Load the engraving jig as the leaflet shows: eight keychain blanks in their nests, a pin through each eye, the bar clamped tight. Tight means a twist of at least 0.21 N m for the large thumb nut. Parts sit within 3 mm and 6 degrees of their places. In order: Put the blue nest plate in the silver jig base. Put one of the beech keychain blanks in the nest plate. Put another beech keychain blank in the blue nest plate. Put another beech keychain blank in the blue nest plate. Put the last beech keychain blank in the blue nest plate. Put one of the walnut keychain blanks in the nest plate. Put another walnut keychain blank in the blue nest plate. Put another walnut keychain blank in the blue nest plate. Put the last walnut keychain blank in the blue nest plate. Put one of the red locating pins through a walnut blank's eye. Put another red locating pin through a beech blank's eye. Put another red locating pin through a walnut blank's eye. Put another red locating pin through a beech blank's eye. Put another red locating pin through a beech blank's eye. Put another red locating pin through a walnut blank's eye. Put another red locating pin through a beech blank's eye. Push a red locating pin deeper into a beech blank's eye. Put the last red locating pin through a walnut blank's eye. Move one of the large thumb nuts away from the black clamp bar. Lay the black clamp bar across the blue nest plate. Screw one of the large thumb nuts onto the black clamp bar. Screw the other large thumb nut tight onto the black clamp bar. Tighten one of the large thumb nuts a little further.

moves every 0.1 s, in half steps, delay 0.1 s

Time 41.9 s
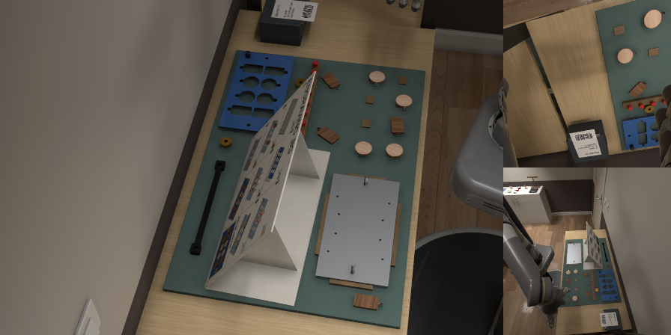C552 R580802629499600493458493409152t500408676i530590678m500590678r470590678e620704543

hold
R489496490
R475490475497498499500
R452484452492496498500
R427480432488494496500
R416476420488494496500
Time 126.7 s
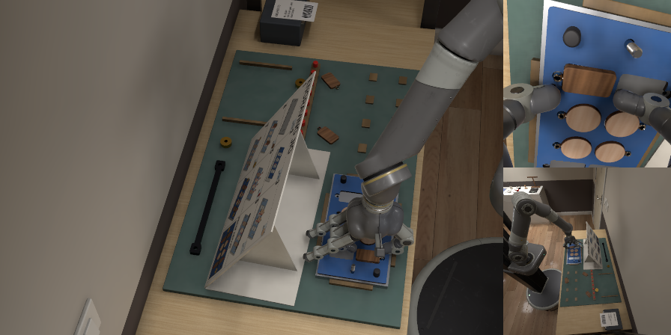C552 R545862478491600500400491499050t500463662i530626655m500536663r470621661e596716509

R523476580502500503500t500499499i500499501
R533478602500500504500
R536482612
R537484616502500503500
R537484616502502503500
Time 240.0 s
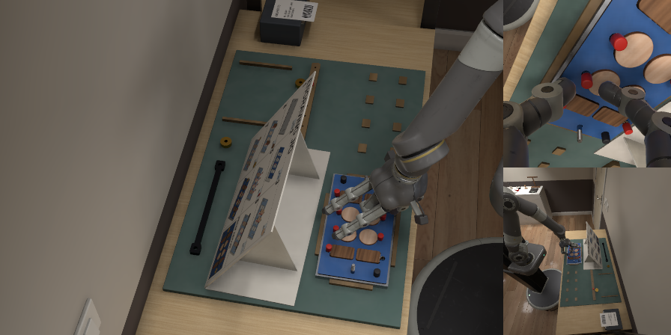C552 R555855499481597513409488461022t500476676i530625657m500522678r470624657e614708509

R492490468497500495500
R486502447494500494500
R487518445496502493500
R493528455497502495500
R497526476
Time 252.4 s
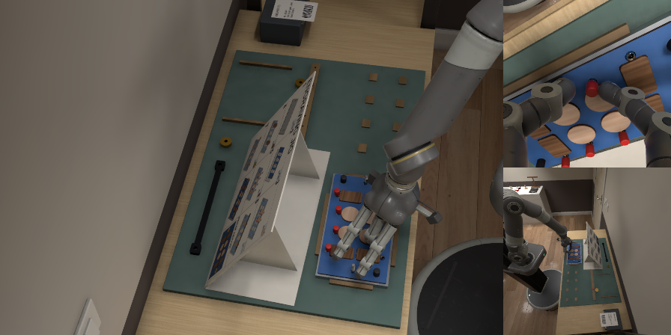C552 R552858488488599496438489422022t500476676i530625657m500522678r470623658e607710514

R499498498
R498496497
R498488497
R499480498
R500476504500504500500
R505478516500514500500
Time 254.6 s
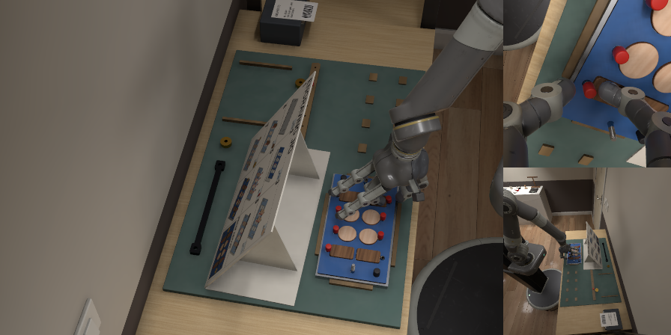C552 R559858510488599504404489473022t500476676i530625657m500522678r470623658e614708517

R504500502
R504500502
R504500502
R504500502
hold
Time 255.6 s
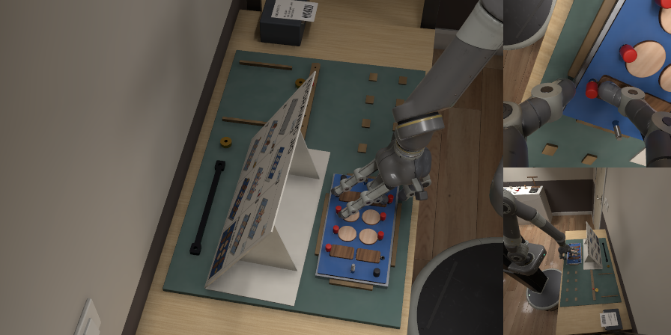C552 R561858511488599504404489473022t500476676i530625657m500522678r470623658e615708517

R497498502498438501500
R498500504500426500500
R499500503500426500500
R499500498500436500500
R500500500500450500500
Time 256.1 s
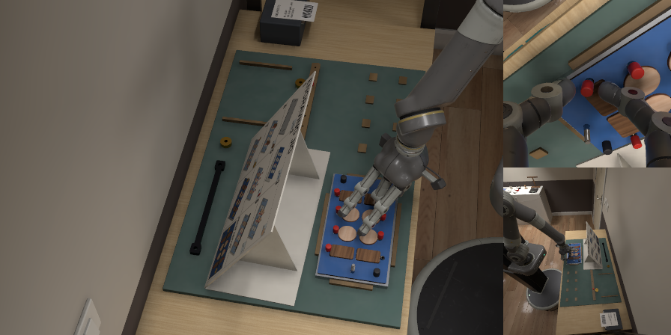C552 R559858512487599498429489431022t500476676i530625657m500522678r470623658e616707521

R500500500500472500500
hold
hold
R497500499
R495498496
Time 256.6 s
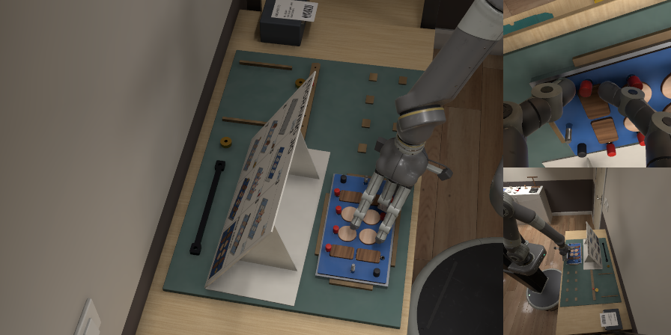C552 R559858512488599494453489412022t500476676i530625657m500522678r470623658e616707523

R497498495
R498500497
R498500497
R498500497
hold
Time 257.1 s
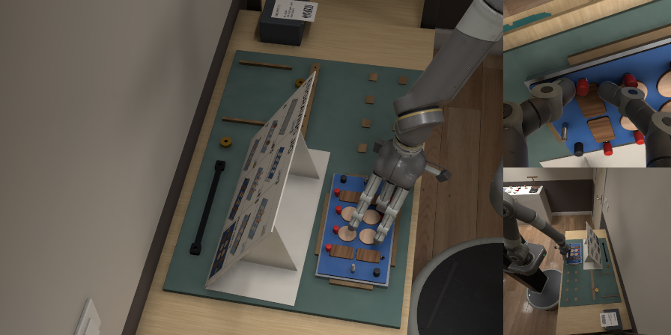C552 R558858510488599494453489413022t500476676i530625657m500522678r470623658e615708522

R499500498
hold
hold
hold
R502500503
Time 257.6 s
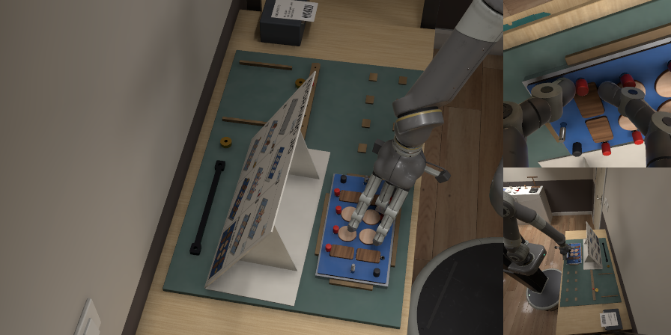C552 R558858510488599494453489412022t500476676i530625657m500522678r470623658e615708522

R503496505
R502488503
R503480505
R501480513500502500500
R495484529500506500500
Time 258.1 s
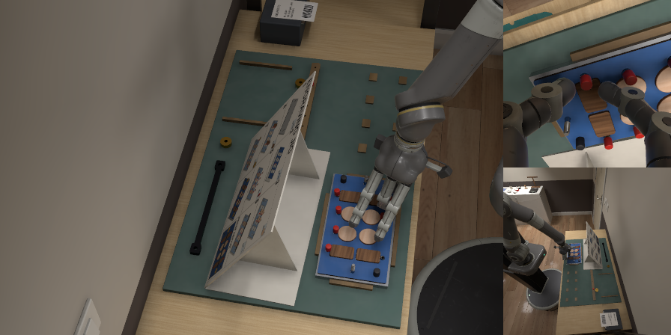C552 R558855511488599494453489413022t500476676i530625657m500522678r470623658e619707522

R485488563500514500500
R479490595501522502500
R476492614502526503500
R476496621503528505500
R476496621505528504500
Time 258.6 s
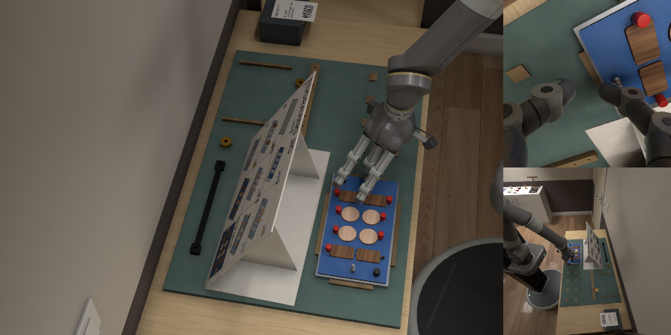C552 R554852534485599497438488422022t500476676i530625657m500522678r470623658e621706526

R477492622504528502500
R474490622504528502500
R466490620505528504500
R454496616507526503500
R441502614506524501500
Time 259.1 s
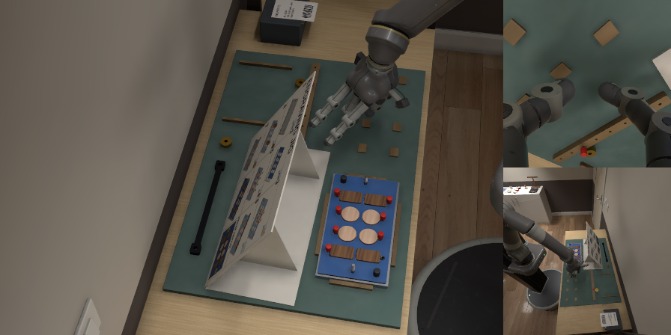C552 R547850565483598503421488439022t500476676i530625657m500522678r470623658e616709537

R428506604504520502500
R420506594504518502500
R418508588506518501500
R422512579506516501500
R442524559504512502500
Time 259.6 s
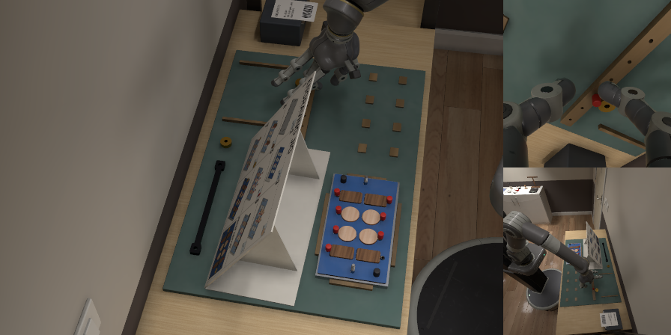C552 R526852595484598510410489458022t500476676i530625657m500522678r470623658e601720550

R464532534502506503500
R484530512502502503500
R493524500
R498514497
hold
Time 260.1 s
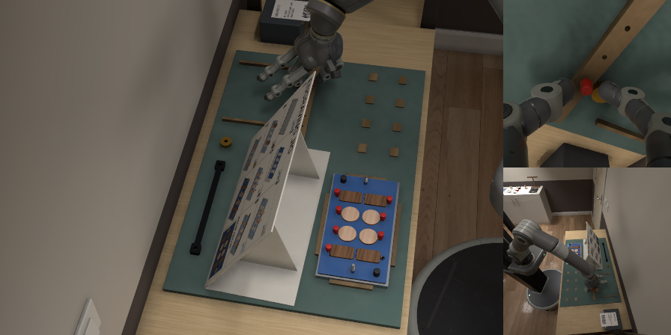C552 R519859602483598511408488462022t500476676i530625657m500522678r470623658e592729556

hold
hold
R500498500t500505500m500495500
hold
Rt500505500m500495500
R500502500t500505500m500495500
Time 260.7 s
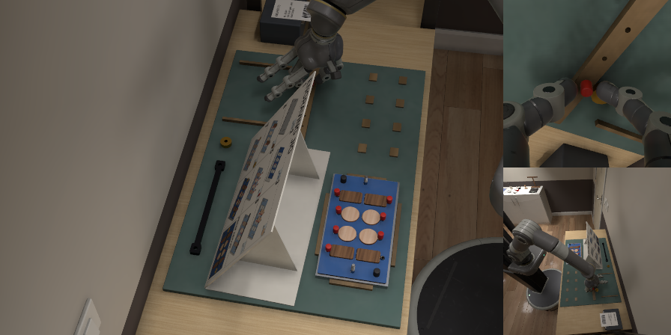C552 R519859602483598512408488462016t500479676i530625657m500518678r470623658e592729556

Rt500505500m500495500
R501498502t500502500m500498500
R500496500t500502499i500499501m500495498r500501499
R500494500t500505498i500494505m500491496r500498502
R500488500t500507497i500493506m500488495r500493506
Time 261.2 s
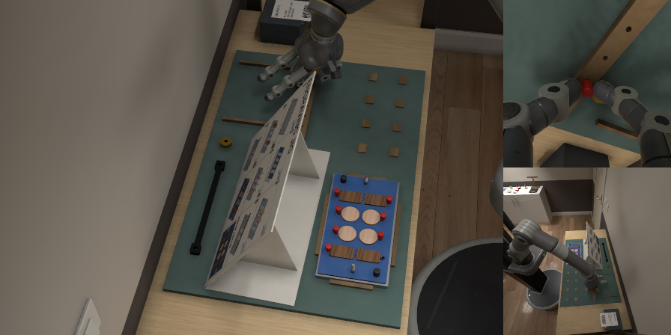C552 R519859602483598512408488462010t500482676i530625657m500516679r470623658e592728556

R500484500i500492506r500491507
R500478500t500508497i500492506m500488495r500490507
R500474500i500492506r500493505
R504474495i500492505r500492505
R508478483i500492505r500492505
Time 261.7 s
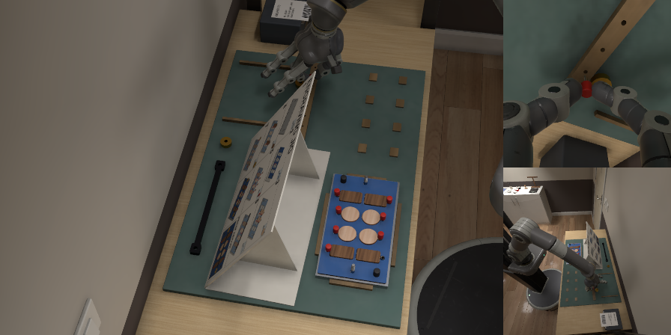C552 R519854602482598512408488462008t500483676i530613666m500514678r470611668e594726555

R520482452i500492505r500492505
R535484420i500492505r500493504
R545486402i500492505
R550492394
R552496390
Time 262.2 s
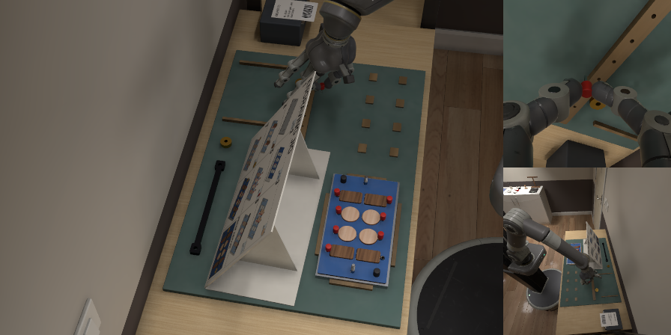C552 R527849586482598512408488462008t500483676i530601674m500514678r470601674e601718544

R555496388r500498501
R557494387
R556490390
R553490392
R550494391
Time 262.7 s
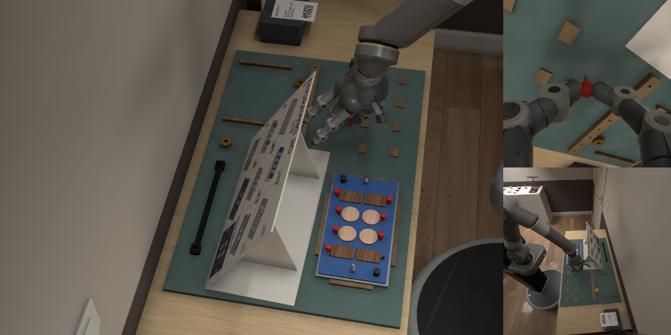C552 R540848558482598512408488462008t500483676i530598676m500514678r470599675e614708528

R539498389
R526502383
R513504377
R505506375
R500504375499500498500
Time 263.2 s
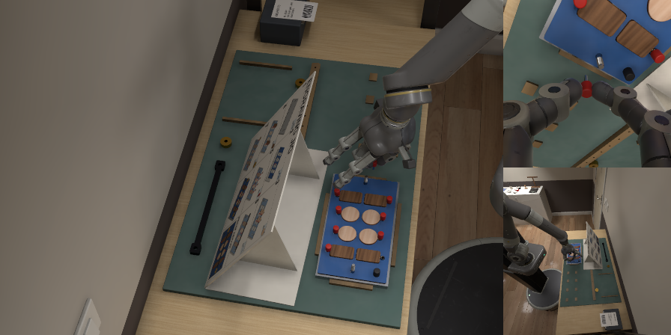C552 R551847523482598512408488462008t500483676i530598676m500514678r470598675e622705518

R500502375
R504498373
R506498376
R503504387
R502512405
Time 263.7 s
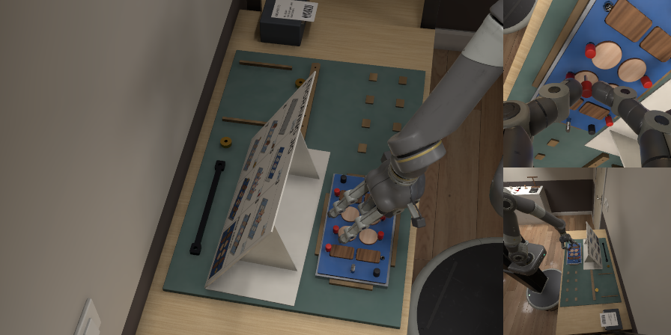C552 R552847488483598513408489462008t500483676i530598676m500514678r470598675e616707509

R501516441
R500516474
R499510494
hold
hold
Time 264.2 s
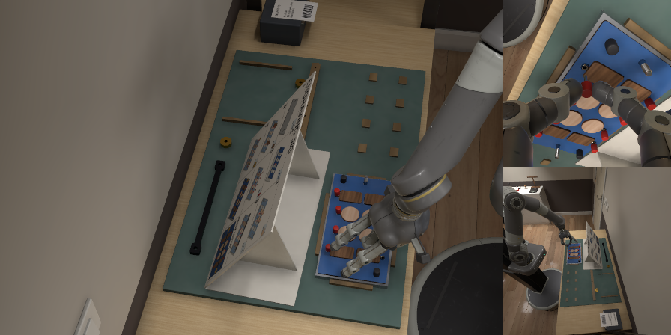C552 R552851473483598512408489462008t500483676i530598676m500514678r470598675e609711504

hold
hold
R498508501
R498516501
R498516501
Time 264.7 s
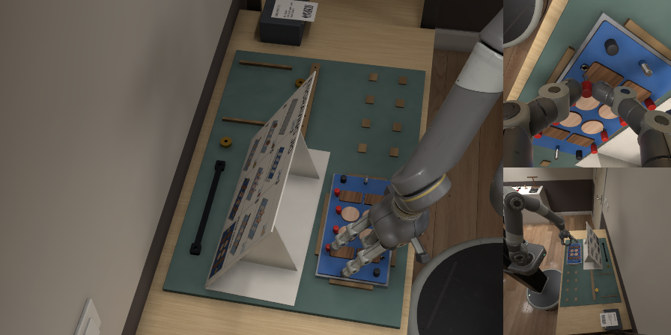C552 R552851473483598512408489462008t500483676i530598676m500514678r470598675e608711504

R500512500
hold
hold
hold
R500500500m500489496r500499500
R501502502t500507497m500490496
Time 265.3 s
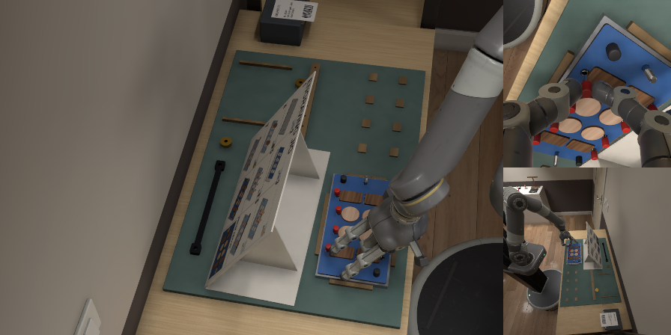C552 R552854474483598512408489462008t500483676i530598676m500514678r470598675e606712503

R503504501r500499500
R503506501t500506498m500491497r500497501
R500508500
R498510501
R500510500m500492497
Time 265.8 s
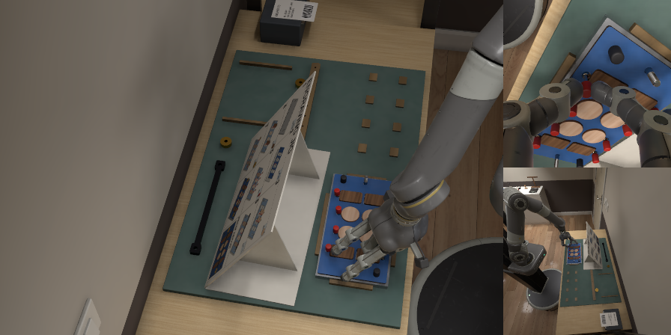C552 R552856474483598512408489462006t500484675i530598676m500513678r470595676e605712503

R500510500
R500510500
R500508500
R500506500
hold
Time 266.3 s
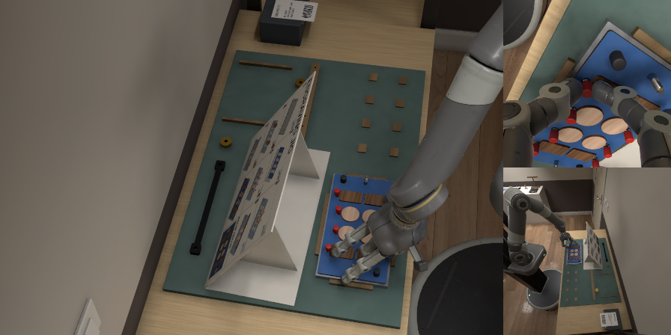C552 R552858474483598512408489462007t500484676i530598676m500514678r470595676e603713502

Ri500501499m500495498r500501499
Rm500495498r500502499
Rt500502499i500502498m500497499r500505498
Rt500501500i500501500m500498500r500502499
R501500497t500501500i500499501m500499500r500498501
Rt500499500m500500499
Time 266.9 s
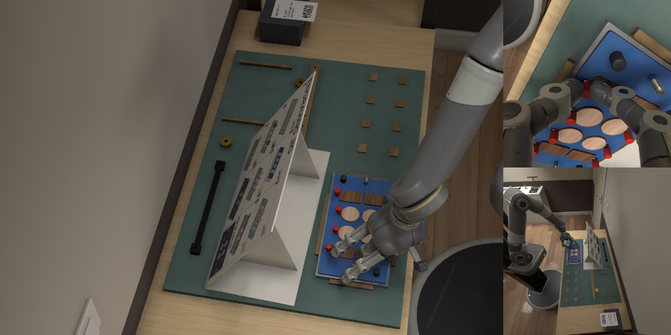C552 R552859474483598512408489462004t500484675i530599674m500512677r470598675e603713502

Rt500500499m500500499
Ri500503498m500501500r500502499
Ri500503498
hold
Rt500495500i500504498m500506500r500505498
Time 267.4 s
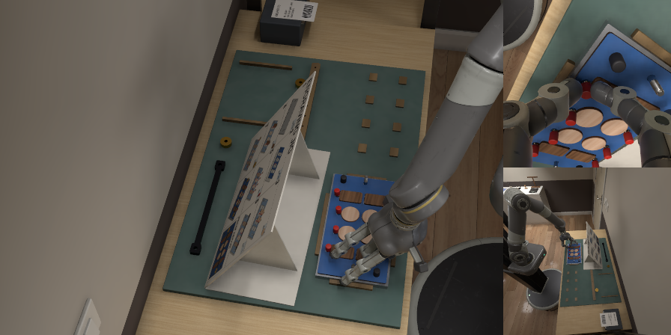C552 R552859473483598512408489462007t500483675i530600674m500513677r470597675e603713502

Rt500492500i500513492m500510500r500515492
Rt500491500i500516490m500511500r500516490
Rt500495501i500515489m500505501r500516489
R500498500i500512491r500513490
R500496500i500508493r500510492
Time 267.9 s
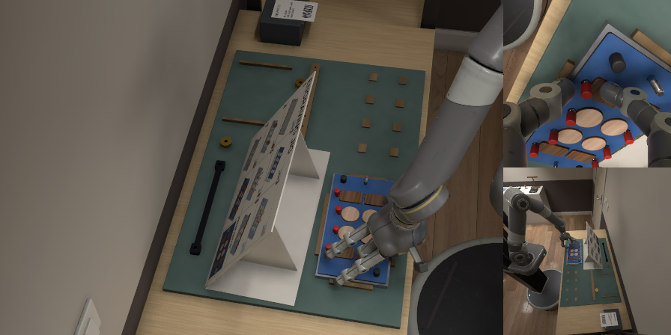C552 R552859473483598512408489462026t500475675i530616664m500524677r470614665e603713502

R500494500t500501500m500499500r500506495
R501490502
R501486502
R501490502i500501499r500501499
hold
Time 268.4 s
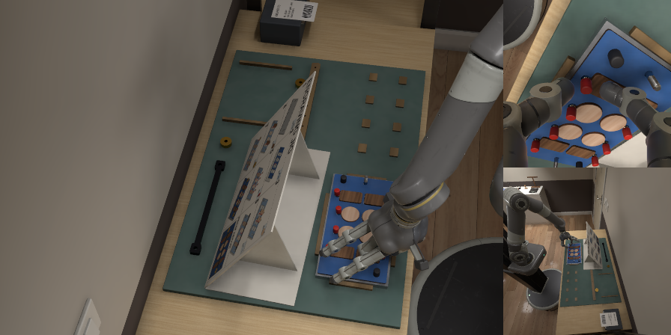C552 R552856473483598512408488462025t500475676i530624657m500523678r470624658e605712502

hold
R500488500
R498468501500502500500
R495434508496510498500
R492406514495518496500
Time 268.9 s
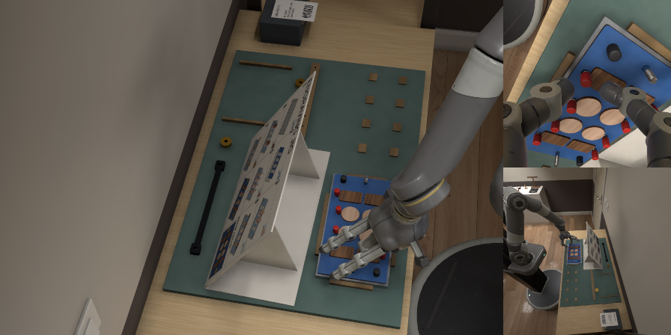C552 R552854473483598512408488462025t500475676i530624657m500523678r470624657e607711504

R488386522492526495500
R482378525489532493500
R481376526489534493500
R479374527489534493500
R478372525489532493500
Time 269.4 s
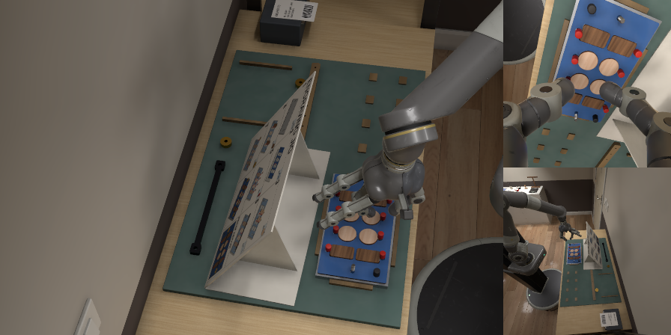C552 R548822479489599507401490487025t500475676i530625657m500523678r470624657e626705511

R479376523490532495500
R484404517491526496500
R492436510493518497500
R496468505
hold
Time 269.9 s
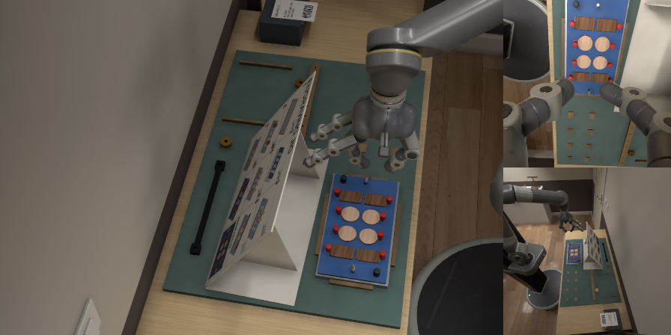C552 R544793483493600499401493514025t500475676i530625657m500523678r470624657e635703513

hold
hold
Rt500499500
Rt500490503i500495504m500509503r500496504
Rt500470507i500485512m500531506r500485512
Rt500447504i500476517m500546504r500474518
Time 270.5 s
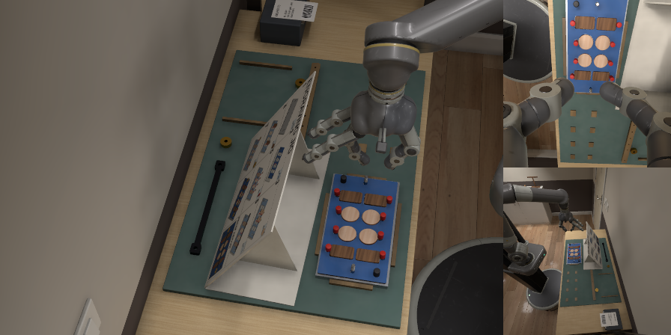C552 R544792484493600499401493514028t500473677i530624658m500525679r470624657e635703513

Rt500443497i500473516m500550499r500476515
Rt500461494i500479511m500539494r500480510
Rt500480494m500523494
Rt500489496
hold
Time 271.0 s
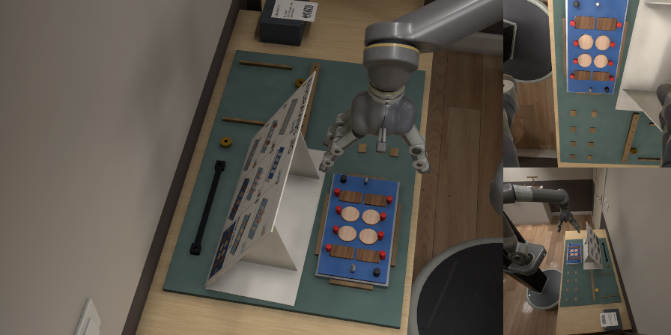C552 R544792484493600499401493514151t500413678i530592677m500587680r470593677e635703513

Rt500496498 B501500500
B509500500
B523500500
B532500500
B529500501
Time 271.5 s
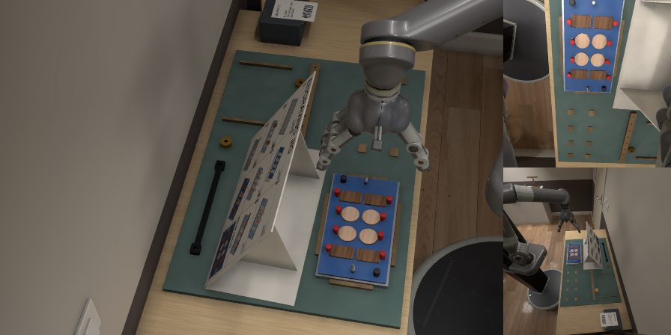C552 R540792485493600499401493514152t500407676i530591678m500590678r470591678e630703515

B517500501
hold
hold
hold
hold
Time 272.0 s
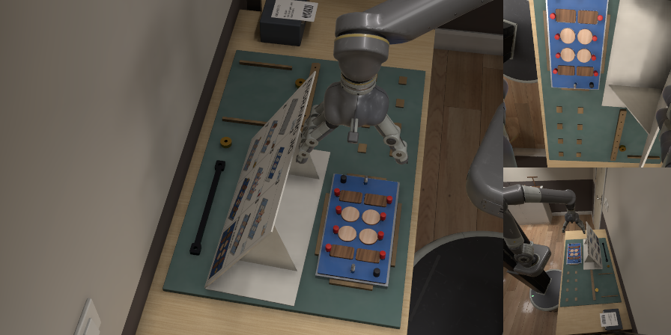C552 R533792489493600499401493514152t500407675i530591678m500590678r470591678e623703519

R487496506t500507500i500494500m500494500r500493500
R473492510t500513500i500488500m500488500r500487500
R449488517t500512500i500489500m500488500r500488500
R429484522500502500500t500510500i500490500m500489500r500489500
R413484526t500507500i500489500m500489500r500488500
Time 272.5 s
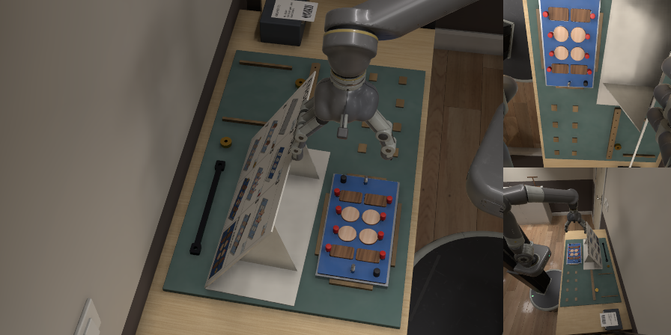C552 R526790492493600499401493514137t500418676i530579679m500579678r470579678e618704519

R405490528t500507500i500490500m500489500r500488500
R396498529t500506500i500490500m500489500r500489500
R391502532t500507500i500490500m500489500r500488500
R392506531t500508500i500490500m500489500r500488500
R399510527t500509500i500489500m500489500r500488500
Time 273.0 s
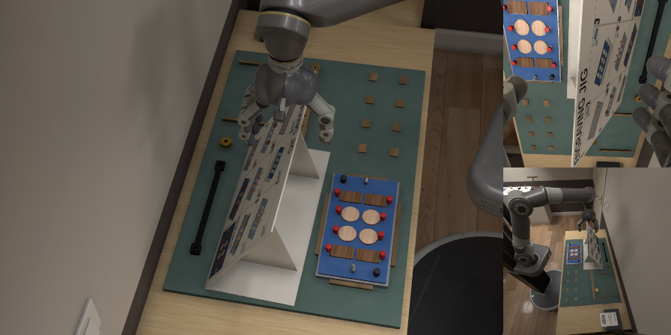C552 R502788498494600499401494515113t500427676i530566679m500564678r470563678e593711521

R408522522t500509500i500489500m500489500r500488500
R418536520t500510500i500489500m500488500r500488500
R436558518t500510500i500489500m500488500r500488500
R455576514t500510500i500488500m500488500r500488500
R463588513t500510500i500488500m500488500r500488500
